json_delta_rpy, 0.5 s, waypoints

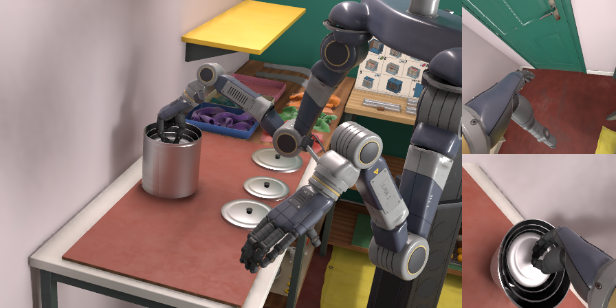R 445 -506 164, -5 2 -100, 94 -33 -5, 11, tips 15 32 125, 24 58 125, 6 58 125, -10 43 56, -22 41 51. L 455 302 301, 0 -1 -100, -98 -19 0, 96, tips 15 29 113, 21 -123 113, 4 -123 114, -13 -124 111, -29 -119 91. Base. Camera 896 1106 910, -34 -84 -42, -94 33 9

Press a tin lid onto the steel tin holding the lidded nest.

{"right": {"position": {"x": -1.4, "y": 0.5, "z": -8.4}, "rotation": {"roll": 0.6, "pitch": 0.6, "yaw": 0.0}, "grip": 0.00, "thumb": {"thumb_x": 1.4, "thumb_y": 11.8, "thumb_z": -3.3}, "index": {"index_x": -1.2, "index_y": -5.1, "index_z": -1.6}, "middle": {"middle_x": -0.1, "middle_y": -3.0, "middle_z": -0.5}, "ring": {"ring_x": -0.4, "ring_y": -0.4, "ring_z": -0.4}, "little": {"little_x": 0.4, "little_y": 0.0, "little_z": -0.1}}, "left": {"position": {"x": 0.8, "y": -0.9, "z": 0.1}, "thumb": {"thumb_x": -0.5, "thumb_y": 0.2, "thumb_z": -0.2}, "index": {"index_x": 0.0, "index_y": 0.2, "index_z": 0.1}, "middle": {"middle_x": 0.0, "middle_y": 0.0, "middle_z": -0.1}, "ring": {"ring_x": 0.1, "ring_y": 0.2, "ring_z": 0.0}, "little": {"little_x": -0.4, "little_y": -1.3, "little_z": -1.4}}, "base": {"forward": -0.1, "left": -0.1, "turn_left": 0.0}}
